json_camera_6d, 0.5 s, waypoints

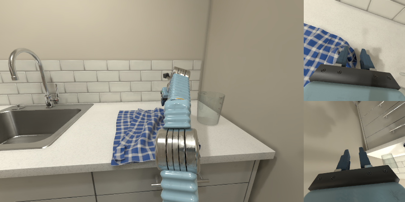R 321 182 132, 32 57 76, -87 -14 48, 30. L 84 10 731, -13 49 86, 98 -8 20, 38. Camera 1203, 0 -96 -29
{"right": {"position": [0.321, 0.182, 0.132], "rotation": [-0.379, 0.811, -0.445, -0.867, -0.143, 0.478], "gripper": 0.030}, "left": {"position": [0.084, 0.010, 0.731], "rotation": [-0.162, -0.866, 0.473, 0.978, -0.076, 0.195], "gripper": 0.038}}

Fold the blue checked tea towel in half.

{"right": {"position": [0.322, 0.182, 0.133], "rotation": [-0.380, 0.810, -0.446, -0.867, -0.144, 0.478], "gripper": 0.030}, "left": {"position": [0.079, 0.034, 0.758], "rotation": [-0.196, -0.854, 0.482, 0.965, -0.080, 0.250], "gripper": 0.038}}
